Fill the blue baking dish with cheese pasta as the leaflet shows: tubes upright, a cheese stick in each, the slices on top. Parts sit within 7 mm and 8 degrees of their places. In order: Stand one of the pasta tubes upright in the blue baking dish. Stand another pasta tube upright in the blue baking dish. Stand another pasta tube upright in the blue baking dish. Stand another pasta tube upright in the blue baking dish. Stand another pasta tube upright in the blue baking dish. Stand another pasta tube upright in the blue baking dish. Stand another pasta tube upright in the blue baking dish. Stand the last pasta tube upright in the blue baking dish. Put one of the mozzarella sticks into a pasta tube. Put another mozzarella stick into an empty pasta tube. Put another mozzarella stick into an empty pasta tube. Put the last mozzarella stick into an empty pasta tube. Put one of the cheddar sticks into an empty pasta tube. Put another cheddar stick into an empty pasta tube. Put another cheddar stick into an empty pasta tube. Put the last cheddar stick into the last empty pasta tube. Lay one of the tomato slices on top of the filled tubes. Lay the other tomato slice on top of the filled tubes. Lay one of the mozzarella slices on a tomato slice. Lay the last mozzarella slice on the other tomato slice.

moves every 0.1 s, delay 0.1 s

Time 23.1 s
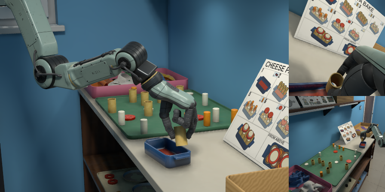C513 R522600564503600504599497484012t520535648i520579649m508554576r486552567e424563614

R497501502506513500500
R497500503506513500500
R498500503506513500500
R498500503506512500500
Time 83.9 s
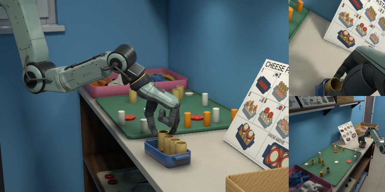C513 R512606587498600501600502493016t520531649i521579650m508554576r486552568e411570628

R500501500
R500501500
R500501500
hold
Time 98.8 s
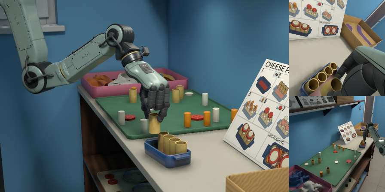C513 R504591580499600500569501428016t520531648i520578650m508553577r487551568e410571632

hold
hold
R500501500
R500503500
R500505500
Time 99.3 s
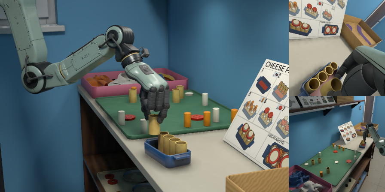C513 R504592580500600500569500428016t520531648i520578650m508553577r487551568e409571633

R499505500
R499505499
R500505499
R500504500
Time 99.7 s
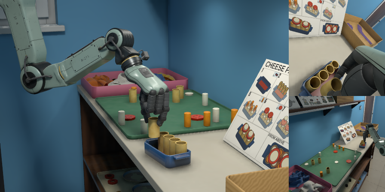C513 R504594580499600500569500428016t520531648i520578650m508553577r487551568e408571633

R500504500
R500505500
R500505500
R501505501
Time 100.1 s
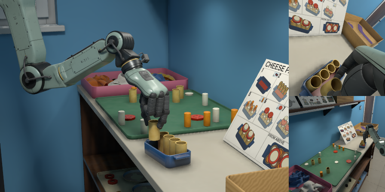C513 R504596580499600500569500428016t520531648i520578650m508553577r487551568e408571633

R501505501
R500505501
R500505501
R500505500
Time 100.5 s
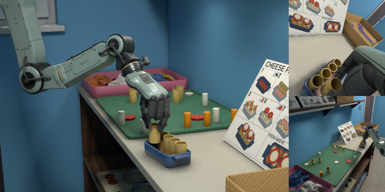C513 R505599580499600500569500428016t520531648i520578650m508553577r487551568e407571634

R500505500
R500505501
R499504501
R498504502
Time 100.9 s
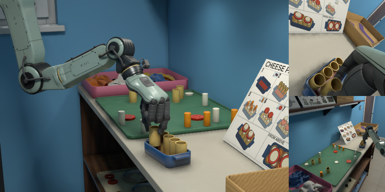C513 R505601580499600500569500428016t520531648i520578650m508553577r487551568e406571634

R499503502
R499503502
R499504502
R499504503
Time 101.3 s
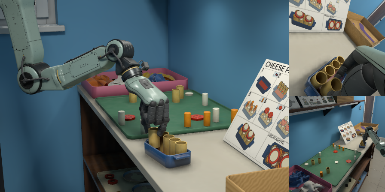C513 R504603581500600500569500428016t520531648i520578650m508553577r487551568e405572635

R499504503
R498504502
R498505501
R499505500
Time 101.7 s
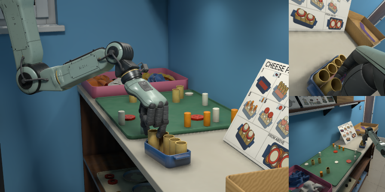C513 R504604582500600500569500428016t520531648i520578650m508553577r487551568e404572635

R500505500
R500504500
hold
hold
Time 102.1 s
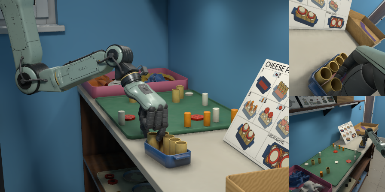C513 R503607582499600500569500428016t520531648i520578650m508553577r487551568e403572636

R500500500
R500501500
hold
R500501500
hold
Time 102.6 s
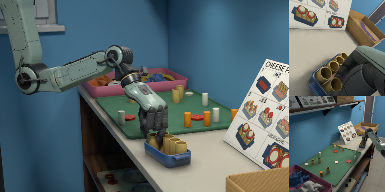C513 R503607582499600500569500428016t520531648i520578650m508553577r487551568e403572636

R500501500
hold
R500501501
hold
R500500500
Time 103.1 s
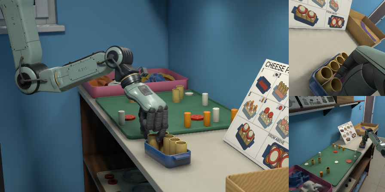C513 R503608582500600500569500428016t520531648i520578650m508553577r487551568e403572636

hold
hold
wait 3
R500500501
R499500502
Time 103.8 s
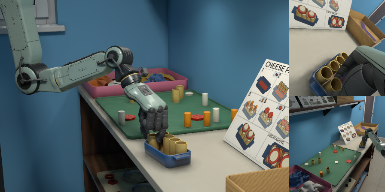C513 R503608582500600500569500428016t520531648i520578650m508553577r487551568e403572636

hold
hold
Rt502508498i501492498m500501499r500501500
Rt500503500i500497500m500500499r500501500
Rt500499500i500501500m500499500r500499500
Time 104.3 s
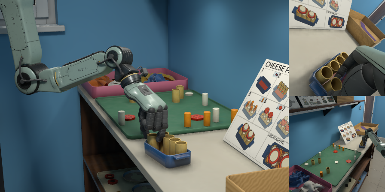C513 R503607583500600500569500428016t520531648i520579650m508554576r487551568e403572636

Rm500499501r500499500
Rt500499500
Rt500499500i500500499
Rt500497500i500502500
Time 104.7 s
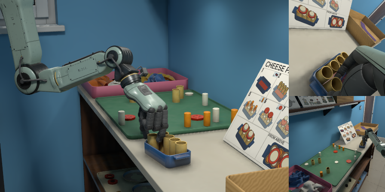C513 R503608583500600500569500428018t519530649i520581650m508553577r487551568e403572636

Rt500493500i499508500m500500504r500499503
Rt500494500i499509500m500500507r500499506
Rt500497500i499505500m500500507r500499506
Rm499500507r500499507
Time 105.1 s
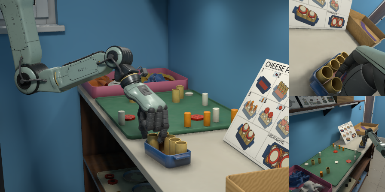C513 R503608583500600500569500428027t519524649i519589650m508553582r487549572e403572636

Rt500501500i500499500m499500506r500499506
Rm500500503
Ri500498499m500500502r500500502
Rr500500501
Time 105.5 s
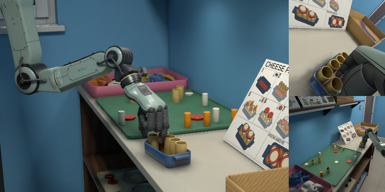C513 R503608583500600500569500428027t519525649i519589650m508552588r487548579e403572636

Ri500499500m500500502
hold
R500499500t500499500i500501500
R500494500i500501500
R500488500
R500482501
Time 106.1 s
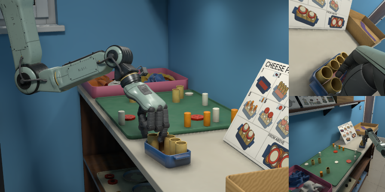C513 R503606583500600500569500428027t519524648i519588650m508552590r487548579e403572636

R500479503
R500481511501498500500
R499486520501495500500
R497492531500492500500
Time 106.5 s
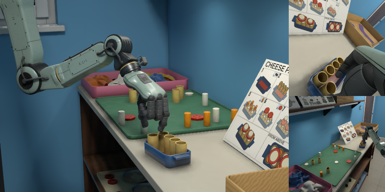C513 R503598585500600500570500429027t519524648i519589650m508552590r487548579e404572636

R495497539500491500500
R495500542500491501500
R495502542501491501500
R496502542501490500500
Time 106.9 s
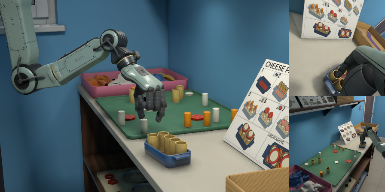C513 R501596601500600499579500438027t519524648i519589650m508552590r487548579e398573639

R497500542501490500500
R496500543501491500500
R496500544501491500500
R496501544501490500500
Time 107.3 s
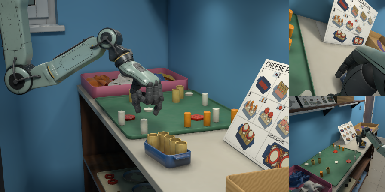C513 R499596620500600500587500450027t519524648i519589650m508552590r487548579e391573642

R496501544501490500500
R496500543501491500500
R496499543501491500500
R496499543501490500500
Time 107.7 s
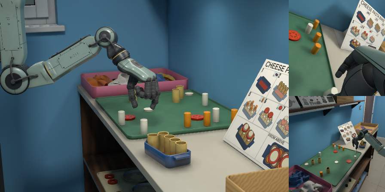C513 R496596640500600499593500463027t519524648i519589650m508552590r487548579e387573642

R496500542501490501500
R497500542501491501500
R499500543501491500500
R499500543501490500500
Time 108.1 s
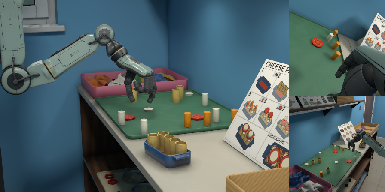C513 R494596659500600499597500477027t519524648i519589650m508552590r487548579e387573641

R497500543501490500500
R496499544501490500500
R496500544501491500500
R497501543501491501500
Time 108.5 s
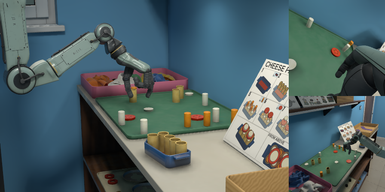C513 R492596678500600499600500492027t519524648i519589650m508552590r487548579e390573642

R498500543501490501500
R497500542501490500500
R497500542501491500500
R497500543501491500500
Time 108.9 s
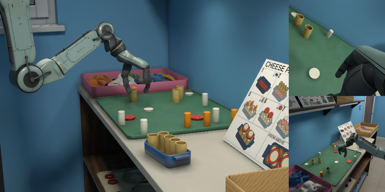C513 R490596697500600499600500507027t519524648i519589650m508552590r487548579e395573646

R497499544501490500500
R496500543501490500500
R495500543501491500500
R496500543501491500500
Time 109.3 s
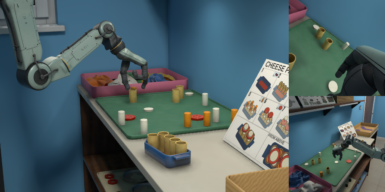C513 R488596717500600499598500521027t519524648i519589650m508552590r487548579e401572652

R497500542501490501500
R497501539501491501500
R497501534501493500500
R497500530501493500500
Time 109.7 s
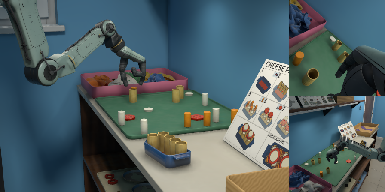C513 R486596735499600499594501535027t519524648i519589650m508552590r487548579e406570661

R497500525501494500500
R498503518501496500500
R499507511
R500508505501499500500
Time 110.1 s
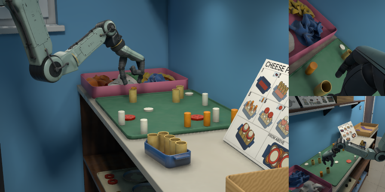C513 R484597747499600499590501543027t519524648i519589650m508552590r487548579e409568666

R500507501
R500504500
hold
hold
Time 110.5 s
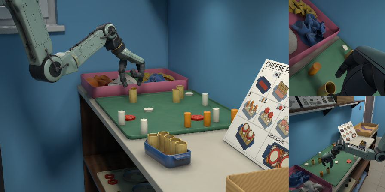C513 R484600748499600500590501544027t519524648i519589650m508552590r487548579e408569666

R500505499
R500510498
R500512498
R500512499
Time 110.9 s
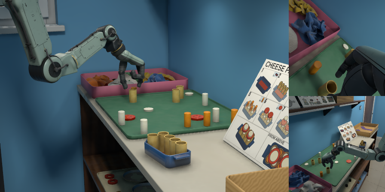C513 R484602748499600500590501544027t519524648i519589650m508552590r487548579e408569665

R500510500
R500508500
hold
R500501499
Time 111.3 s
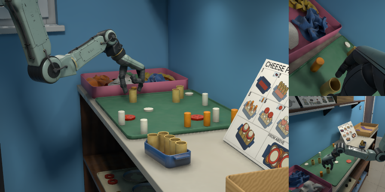C513 R484607748499600500590501544027t519524648i519589650m508552590r487548579e407569664

hold
hold
Rt500501500i500499500
Rt500505500i500495500
hold
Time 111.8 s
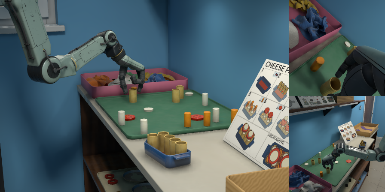C513 R484607747499600500590501544027t519524648i519588650m508552590r487548579e407569664

Rt500504500i500495500
Rt500503500i500495500
Rt500503500i501495500
Rt500504500i501495500
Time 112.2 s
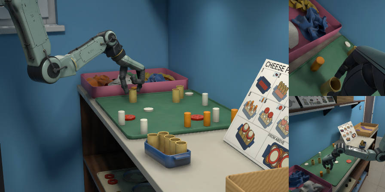C513 R484607747499600500590501544018t519530649i520582650m508552590r487548579e407569664

Rt500504500i501495500
Rt500501500i500498500
Rt500504499i500494499m500500498r500500498
Rt501508498i501491497m500499496r500500496
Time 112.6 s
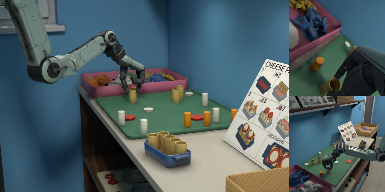C513 R484607747499600500590501544016t519531649i521580651m508552590r487548579e407569664

Rt501509498i501491497
Rt501511498i502490498m500500496r500500496
Ri501490498m500500496r500500497
Rm500500496r500500497
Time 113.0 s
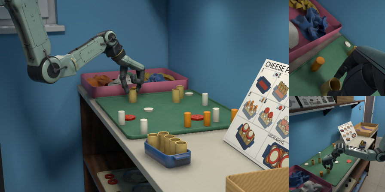C513 R484607747499600500590501544014t520532649i521579650m508552585r487548574e407569664

Rm500500496r500501497
hold
R500499500m500500496r500501497
R500494500
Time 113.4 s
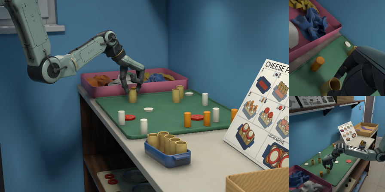C513 R484607747499600500590501544014t520532649i520579650m508552580r487549571e407569664

R500488500m500501497r500501497
R500481500
R499476499
R500471498m500501499r500501499
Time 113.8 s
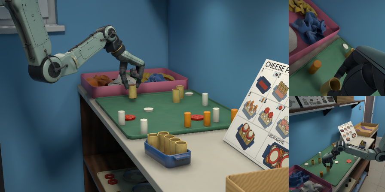C513 R484600747500600500590500544015t520532649i520579650m508553577r487550568e408569665

R501469495
R502474486499502500500
R503482475499503500500
R504491466500504501500
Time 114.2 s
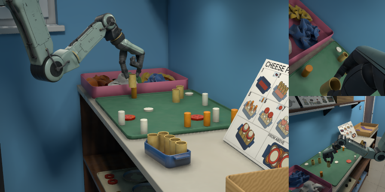C513 R485589743500600500591500542015t520532649i520579650m508554576r487551567e409568666

R504497460500505501500
R505500457499506500500
R506501456499506500500
R506501457500506501500
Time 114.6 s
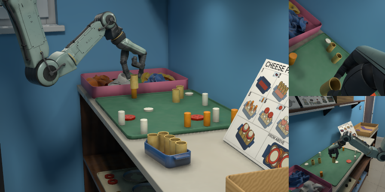C513 R487587725499600500594500535015t520532649i520579650m508554576r487551567e406571658

R505501458500506500500
R505500458499505500500
R505500457499505500500
R505500458499506500500
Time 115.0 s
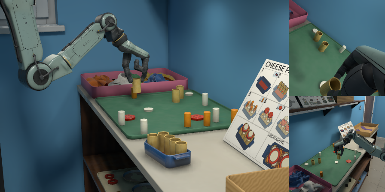C513 R490587705499600501596501527015t520532649i520579650m508554576r487551567e401572650

R504500459499506500500
R505499458499505500500
R505499458499505500500
R505499458499506500500
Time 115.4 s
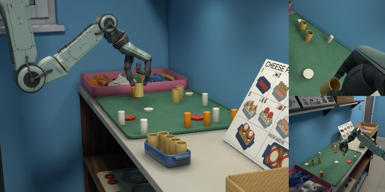C513 R493587687499600501598501519015t520532649i520579650m508554576r487551567e397573645

R505500459500506501500
R505501458499506501500
R505500457499506500500
R505500456499506500500
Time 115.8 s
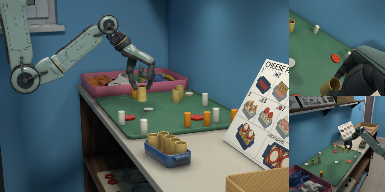C513 R495587668498600501600502510015t520532649i520579650m508554576r487551567e394573643

R505501456499505500500
R505500458499505500500
R505499459499506500500
R505499459499506500500
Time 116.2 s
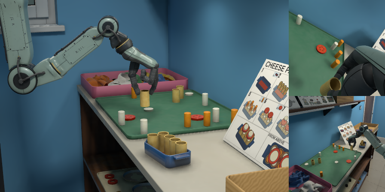C513 R498587648498600501600502501015t520532649i520579650m508554576r487551567e394573642

R504500458499506500500
R504501458499506500500
R504501458499505500500
R504500459499505500500
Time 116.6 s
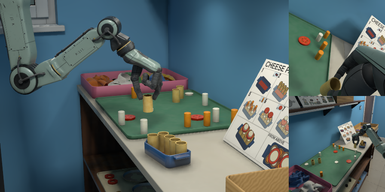C513 R500587629498600501600502492015t520532649i520579650m508554576r487551567e397573641

R505500459500506501500
R504499458499506501500
R504499458499506500500
R504499458499506500500
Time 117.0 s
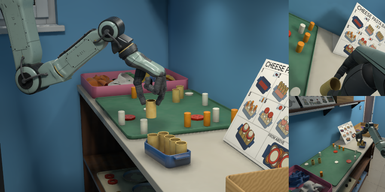C513 R503587611497600502599503484015t520532649i520579650m508554576r487551567e403572637

R505499458499505500500
R505500458499505500500
R505501458500506500500
R504500461499505500500
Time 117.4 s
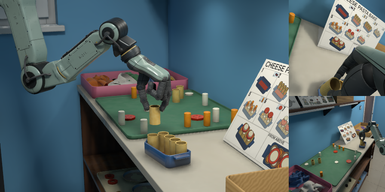C513 R506587592497600502597503476015t520532649i520579650m508554576r487551567e409571631

R504498465499505500500
R504498470499504500500
R503499475499503500500
R502503482499503500500
